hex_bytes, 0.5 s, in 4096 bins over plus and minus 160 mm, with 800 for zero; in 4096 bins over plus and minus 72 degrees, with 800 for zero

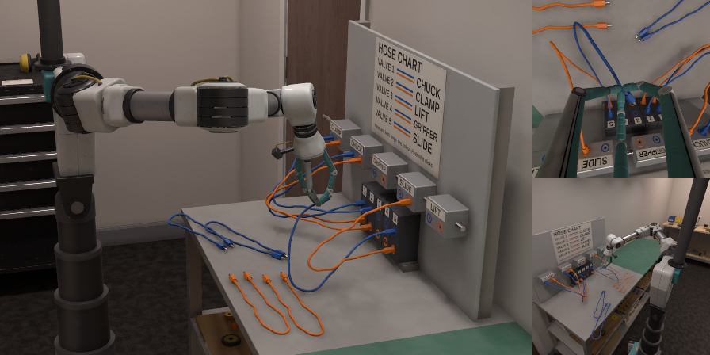R 139 829 2085, 19 96 19, 24 -24 94, 1, tips 0 -6 199, 9 4 197, -5 2 198. Base. Camera 1025, 0 34 94, 100 -1 0

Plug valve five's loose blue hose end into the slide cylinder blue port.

3278B07C18467869E3FFF800800800800800800800800800800800800
